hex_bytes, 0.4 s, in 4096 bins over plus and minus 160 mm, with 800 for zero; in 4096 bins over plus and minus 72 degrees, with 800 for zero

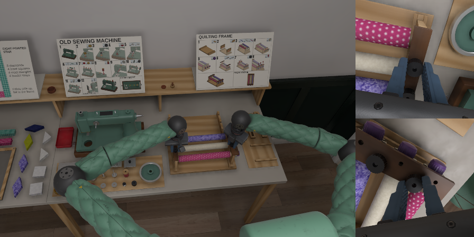R 331 1246 822, 0 100 1, 75 1 -66, 23. L 37 1249 785, -1 100 1, -100 0 -8, 23. Base. Camera 1391, 3 78 62, 100 -4 0

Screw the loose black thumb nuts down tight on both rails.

80D8017FD7FA80DCA2DD17F67FF802801801CACDCE800800800
